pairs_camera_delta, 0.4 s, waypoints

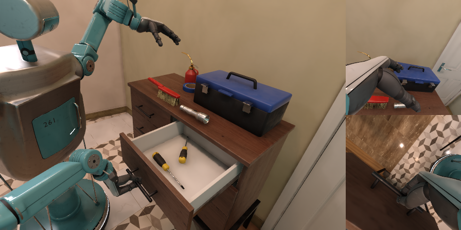R -129 245 667, 75 7 66, -33 90 28, 0, tips 16 39 124, 21 50 126, 5 45 123. L -15 -294 725, 64 76 -11, -59 40 -70, 96, tips 15 11 123, 21 -104 125, 4 -105 125. Camera 602, 6 -85 -52

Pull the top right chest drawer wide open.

R: position x=+0 y=+0 z=+0 rotation rx=-0.1 ry=+0.0 rz=-0.1 thumb thumb_x=+0 thumb_y=-3 thumb_z=+0 index index_x=+1 index_y=+3 index_z=+0 middle middle_x=+0 middle_y=+3 middle_z=+0 | L: position x=+16 y=+22 z=+33 rotation rx=+10.3 ry=+4.3 rz=-4.0 grip=-31 thumb thumb_x=+0 thumb_y=-19 thumb_z=+1 index index_x=+0 index_y=+19 index_z=+1 middle middle_x=+0 middle_y=+20 middle_z=+0
